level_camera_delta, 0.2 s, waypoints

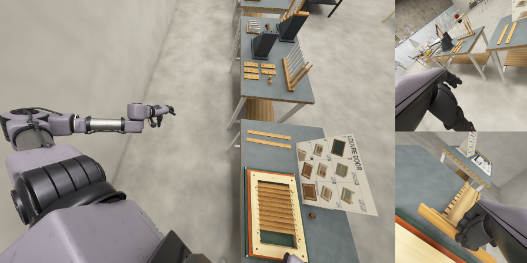R 428 862 -382, 2 99 14, -13 14 -98, 0, tips 14 39 124, 21 54 125, 5 53 125, -12 42 57, -27 39 52. L -188 695 384, 0 100 0, -67 0 -74, 96, tips 15 12 123, 26 -105 124, 5 -106 125, -16 -106 122, -40 -102 103. Base. Camera 954, 0 92 40, 100 0 0

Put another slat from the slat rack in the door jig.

R512500546517499499500t504527487i499484493m500486492r500501499l500500500 L500500500 B500500500
